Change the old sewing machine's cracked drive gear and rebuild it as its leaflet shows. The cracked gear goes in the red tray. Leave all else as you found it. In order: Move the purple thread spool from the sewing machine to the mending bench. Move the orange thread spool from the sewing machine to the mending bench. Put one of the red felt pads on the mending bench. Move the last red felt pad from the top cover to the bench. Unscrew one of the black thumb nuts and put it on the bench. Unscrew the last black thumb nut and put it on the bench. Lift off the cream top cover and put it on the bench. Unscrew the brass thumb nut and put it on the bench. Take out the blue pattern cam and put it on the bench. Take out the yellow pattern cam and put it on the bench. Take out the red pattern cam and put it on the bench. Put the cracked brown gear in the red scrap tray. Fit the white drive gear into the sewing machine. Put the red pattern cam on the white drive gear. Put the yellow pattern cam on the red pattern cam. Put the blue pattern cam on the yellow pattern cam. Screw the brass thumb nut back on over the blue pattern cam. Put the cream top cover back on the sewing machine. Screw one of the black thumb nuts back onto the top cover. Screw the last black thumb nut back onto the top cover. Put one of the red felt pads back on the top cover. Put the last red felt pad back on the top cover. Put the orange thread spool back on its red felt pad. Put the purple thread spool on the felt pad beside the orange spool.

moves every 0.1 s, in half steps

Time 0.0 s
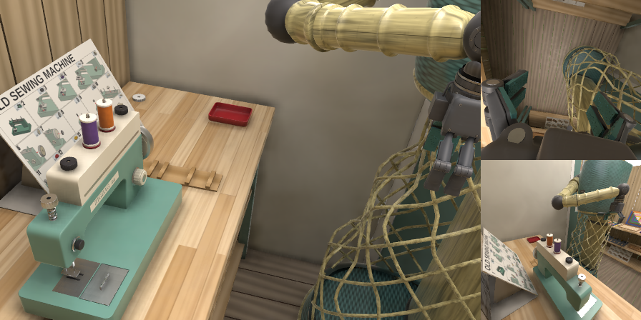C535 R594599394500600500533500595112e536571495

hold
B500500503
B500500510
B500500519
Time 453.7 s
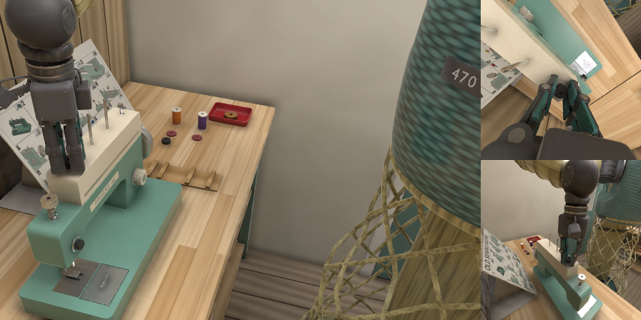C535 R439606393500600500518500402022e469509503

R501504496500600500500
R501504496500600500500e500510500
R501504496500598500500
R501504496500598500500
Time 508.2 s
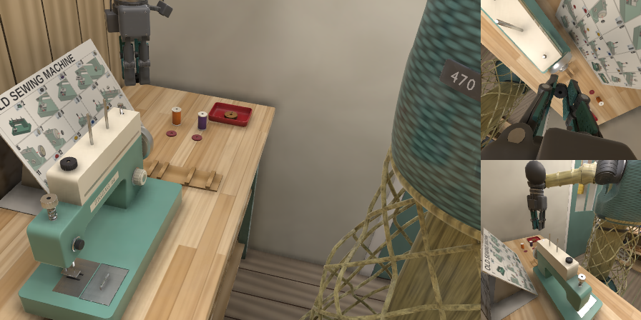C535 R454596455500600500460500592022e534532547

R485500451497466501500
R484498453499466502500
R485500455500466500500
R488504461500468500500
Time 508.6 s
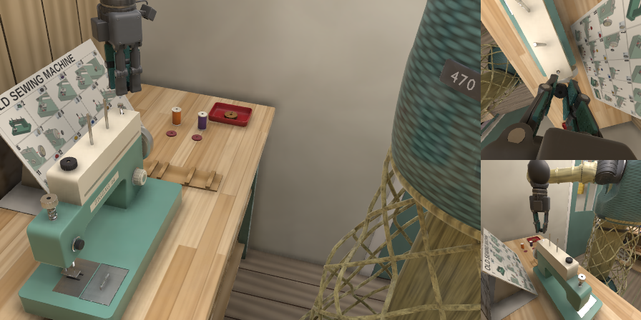C535 R450596446500600500438500578022e521527543

R490512470499478502500
R496522483500490500500
R500526494498496499500
R503524499
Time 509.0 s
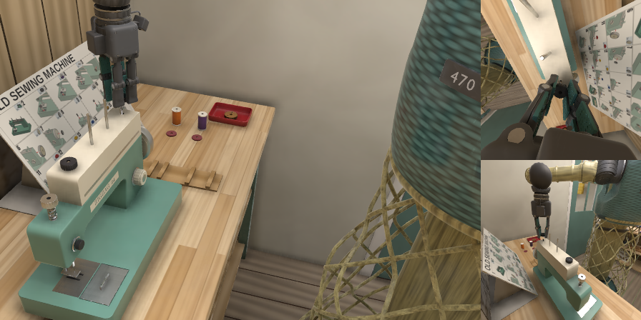C535 R449601442500600500432501573022e516524541

R503514499
hold
hold
R501500498502500501500
R500504496
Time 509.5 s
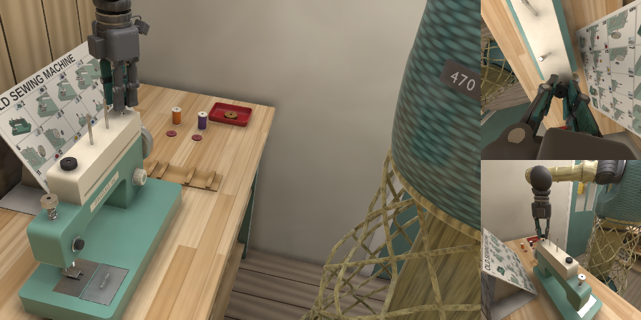C535 R450602442500600500432500573022e516524541

R500506494
R501506496
R501506498
R501508498
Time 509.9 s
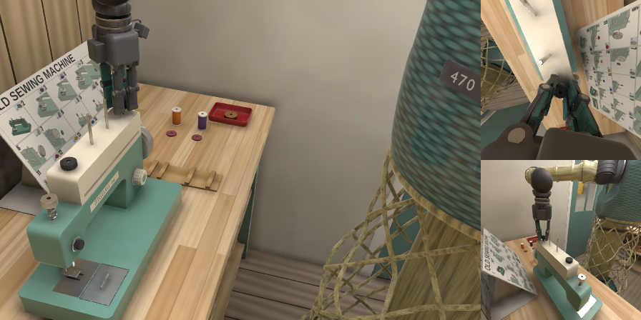C535 R450604442500600500432500573022e515523540

R501508498
R501508498
R503506499
R503506497
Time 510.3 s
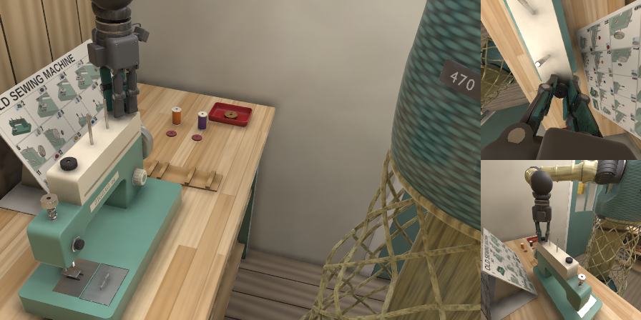C535 R449606442500600500432500573022e514523540

hold
hold
R503504497500542500500
R503502497500586500500
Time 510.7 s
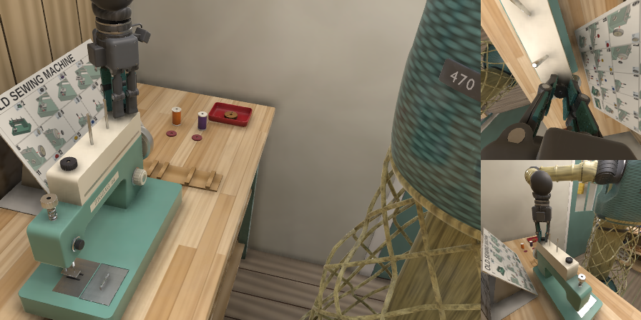C535 R449606442500600500442500581022e514523540

R503502497500600500500
R503502497500600500500
R503502497500602500500
R503504497500602500500
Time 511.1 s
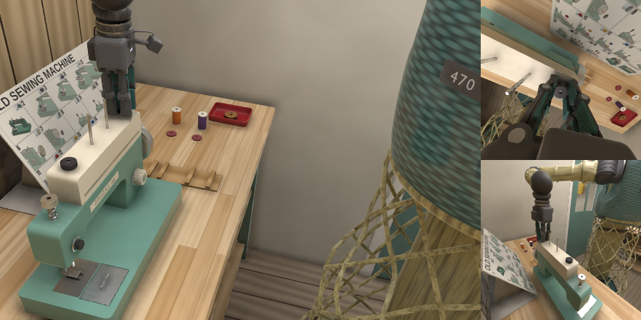C535 R449606442500600500514500599022e514523540

R503504497500600500500
R503504497500602500500
R503504499500600500500
R503502499500602500500
